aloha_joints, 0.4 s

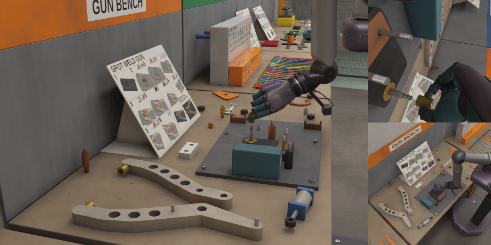R joints -59 69 3 116 33 -69 -68, 382 336 109, 79 -21 -57, 25 97 0, 7, tips 16 30 124, 16 59 125, 7 45 63, -10 43 56, -22 42 51. Torso joints 900. Base. Camera 191 1502 487, 31 -90 -32, -95 -32 -1
[-1.031, 1.208, 0.059, 2.017, 0.569, -1.196, -1.179, 0.07, 0.016, 0.030, 0.124, 0.016, 0.059, 0.125, 0.007, 0.045, 0.063, -0.010, 0.043, 0.056, -0.022, 0.042, 0.051, 0.900, 0.000, 0.000, 0.000]

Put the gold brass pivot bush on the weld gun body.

[-1.039, 1.228, 0.058, 2.001, 0.574, -1.203, -1.184, 0.00, 0.016, 0.035, 0.123, 0.016, 0.055, 0.124, 0.007, 0.045, 0.066, -0.010, 0.042, 0.058, -0.021, 0.041, 0.053, 0.900, 0.000, 0.000, 0.000]
